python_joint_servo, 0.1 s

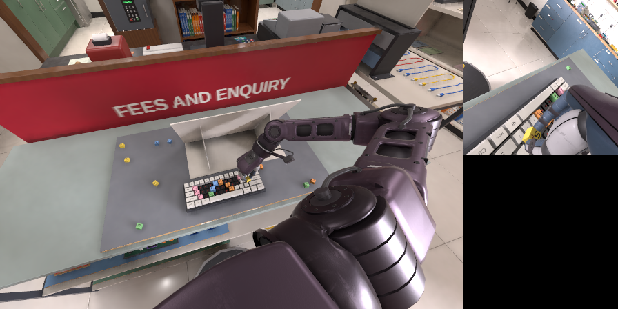R joints 32 82 -61 117 106 -49 -69, 317 -246 89, -1 0 -100, 6 100 0, 4, tips 13 27 105, 13 51 106, 5 37 55, -8 34 49, -18 33 44. Torso joints 664. Base. Head -34 54. Camera 111 -44 626, 49 -32 -81, -55 -83 0
arm.servo_j([0.553, 1.426, -1.061, 2.043, 1.858, -0.855, -1.207])
arm.gripper.move(0.004)
arm.move_thumb(0.013, 0.027, 0.105)
arm.move_index(0.013, 0.051, 0.106)
arm.move_middle(0.005, 0.037, 0.055)
arm.move_ring(-0.008, 0.034, 0.049)
arm.move_little(-0.018, 0.033, 0.044)
torso.move(0.664)
base.move(0.000, 0.000, 0.000)
head.move(-0.586, 0.948)

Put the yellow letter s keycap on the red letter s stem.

arm.servo_j([0.656, 1.325, -1.145, 2.104, 1.650, -0.795, -0.871])
arm.gripper.move(0.000)
arm.move_thumb(0.013, 0.035, 0.102)
arm.move_index(0.014, 0.042, 0.103)
arm.move_ring(-0.009, 0.035, 0.049)
arm.move_little(-0.017, 0.034, 0.044)
